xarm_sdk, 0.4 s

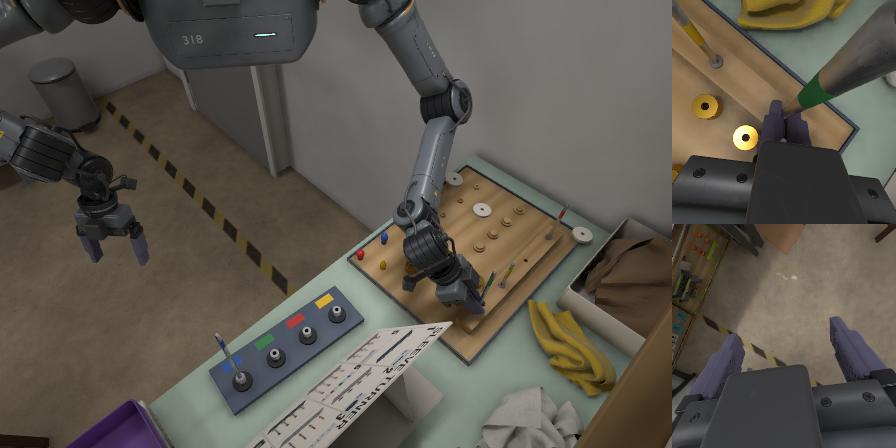R 303 -302 893, 25 -5 -97, -18 -98 0, 94. L 458 450 811, 23 59 -78, 93 -38 0, 7. Base. Camera 874 127 1632, -63 4 -77, 9 100 -2
right.set_servo_cartesian([302.9, -301.5, 893.3, 180.0, -14.7, -10.1])
right.set_gripper_position(850)
left.set_servo_cartesian([458.5, 450.2, 811.0, -179.6, -39.1, 67.7])
left.set_gripper_position(63)
base.move(0.0, 0.0, 0.0)

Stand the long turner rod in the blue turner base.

right.set_servo_cartesian([303.0, -301.0, 893.1, 180.0, -14.7, -10.1])
left.set_servo_cartesian([459.5, 444.2, 856.3, -179.6, -39.1, 67.1])
left.set_gripper_position(0)
base.move(-0.2, 0.1, 0.0)
